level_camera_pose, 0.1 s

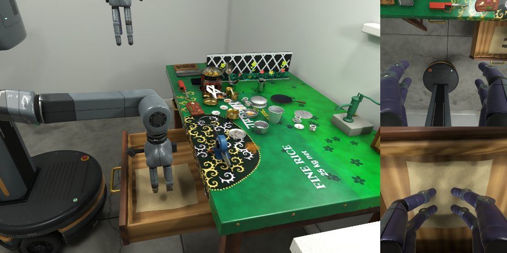R -96 613 603, 0 100 0, -20 0 98, 31, tips 22 -25 176, 22 26 177, -22 26 176, -22 -25 176. L -265 248 1062, 0 100 0, 20 0 -98, 151, tips 22 88 176, 22 -88 176, -22 -88 176, -22 88 176. Camera 1268, 0 54 84, 100 0 0
R476653401500600500480500598031t500500500i500500500m500500500r500500500 L434562515500600500520500402151t500500500i500500500m500500500r500500500

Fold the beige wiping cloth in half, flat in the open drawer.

R480652391500600500480500598031t500499500i500499499m500499500
